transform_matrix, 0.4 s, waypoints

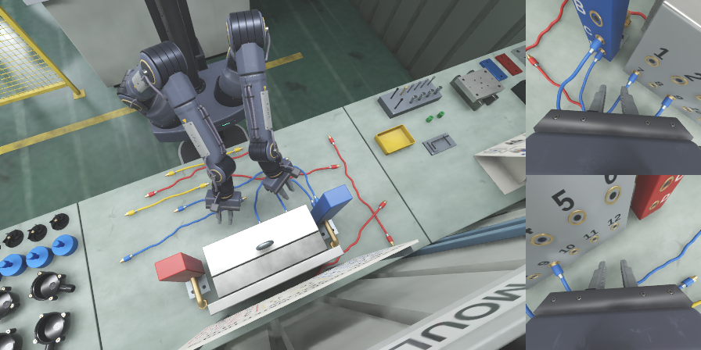R 579 -84 100, 44 -23 -87, -46 -89 0, 26. L 580 156 129, 43 26 -87, 51 -86 0, 26. Base. Camera 821 -54 1019, -35 16 -92, 39 92 1
right matrix: 0.771 -0.457 0.443 0.579 -0.398 -0.889 -0.225 -0.084 0.497 -0.003 -0.868 0.100; gripper: 0.026
left matrix: 0.744 0.514 0.428 0.580 0.443 -0.858 0.259 0.156 0.500 -0.004 -0.866 0.129; gripper: 0.026
base: 0.000 0.000 0.000

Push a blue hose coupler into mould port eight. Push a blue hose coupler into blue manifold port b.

right matrix: 0.565 -0.759 0.323 0.565 -0.657 -0.651 -0.381 -0.228 0.500 0.003 -0.866 0.089
left matrix: 0.482 0.831 0.276 0.547 0.720 -0.556 0.416 0.085 0.500 -0.002 -0.866 0.113
